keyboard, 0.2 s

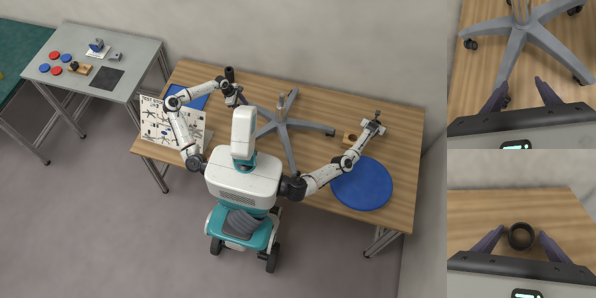R 742 1787 1145, 41 72 56, 81 0 -59, 98. L -27 1632 1192, 43 90 -5, -21 5 -98, 74. Base. Camera 1806, -8 87 50, 100 9 0

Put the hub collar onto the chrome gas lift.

R> d1 w1
